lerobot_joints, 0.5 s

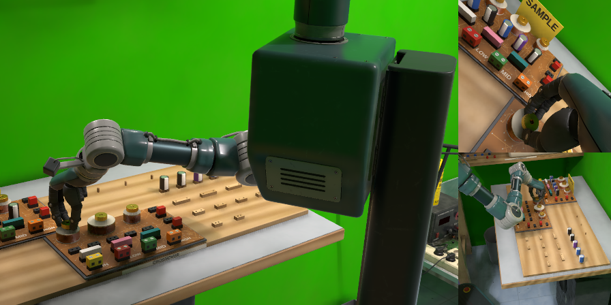R joints 31 30 -44 103 8 -88 65, 563 -135 60, 1 1 -100, 92 -40 1, 17, tips 14 29 124, 25 61 125, 6 62 125, -11 42 56, -22 42 51. Torso joints 785. Base. Camera -150 931 705, 31 -88 -36, -94 -35 4
{"j1.pos": 30.8, "j2.pos": 29.5, "j3.pos": -43.6, "j4.pos": 102.6, "j5.pos": 8.4, "j6.pos": -88.4, "j7.pos": 65.3, "grip.pos": 18, "thumb_x.pos": 13.8, "thumb_y.pos": 29.2, "thumb_z.pos": 124.4, "index_x.pos": 24.6, "index_y.pos": 60.7, "index_z.pos": 125.5, "middle_x.pos": 5.9, "middle_y.pos": 62.0, "middle_z.pos": 124.9, "ring_x.pos": -10.5, "ring_y.pos": 42.4, "ring_z.pos": 55.7, "little_x.pos": -22.2, "little_y.pos": 42.2, "little_z.pos": 50.7, "t1.pos": 785.4, "forward.pos": 0.0, "left.pos": 0.0, "turn_left.pos": 0.0}

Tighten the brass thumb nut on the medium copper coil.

{"j1.pos": 33.3, "j2.pos": 17.2, "j3.pos": -41.3, "j4.pos": 92.7, "j5.pos": -4.2, "j6.pos": -109.0, "j7.pos": 87.2, "grip.pos": 3, "thumb_x.pos": 17.2, "thumb_y.pos": 48.1, "thumb_z.pos": 118.7, "index_x.pos": 22.2, "index_y.pos": 50.5, "index_z.pos": 121.9, "middle_x.pos": 5.7, "middle_y.pos": 55.0, "middle_z.pos": 121.9, "ring_x.pos": -10.8, "ring_y.pos": 42.6, "ring_z.pos": 55.6, "little_x.pos": -21.8, "little_y.pos": 42.2, "little_z.pos": 50.5, "t1.pos": 785.8, "forward.pos": -0.1, "left.pos": 0.0, "turn_left.pos": 0.0}
